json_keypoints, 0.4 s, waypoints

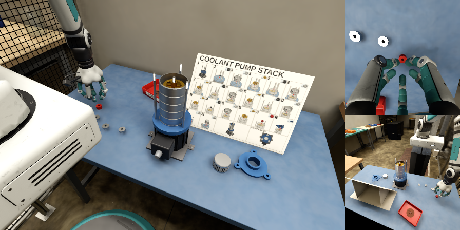R 464 302 72, 0 0 -100, 86 50 0, 33, tips 0 -25 147, 23 -7 147, 14 20 147, -14 20 147, -23 -8 146. Base. Camera 34 -304 584, 66 33 -68, 48 -88 3
{"arm": {"points": [463.9, 302.4, 191.6, 441.0, 288.9, 71.7, 486.5, 315.5, 71.6], "thumb": [0.0, -24.5, 146.8], "index": [23.1, -7.5, 146.8], "middle": [14.2, 19.7, 146.8], "ring": [-13.9, 19.9, 146.7], "little": [-23.4, -7.5, 146.4]}, "base": [0.0, 0.0, 0.000]}

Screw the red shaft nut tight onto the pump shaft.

{"arm": {"points": [462.7, 303.3, 139.9, 440.4, 289.5, 19.9, 486.0, 316.4, 20.0], "thumb": [0.0, -23.6, 146.8], "index": [22.0, -7.0, 146.8], "middle": [13.7, 18.8, 146.8], "ring": [-13.4, 19.0, 146.8], "little": [-22.9, -7.6, 146.5]}, "base": [-0.1, -0.2, 0.000]}
